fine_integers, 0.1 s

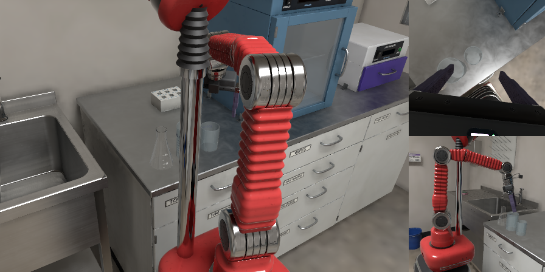R 223 443 197, 21 23 -95, 73 -68 0, 122. Camera -461 -457 802, 49 69 -53, 83 -56 6
22340,44258,19687,-27394,-11893,-4363,12203

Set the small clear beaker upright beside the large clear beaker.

21967,43282,20638,-27077,-12464,-4313,12800
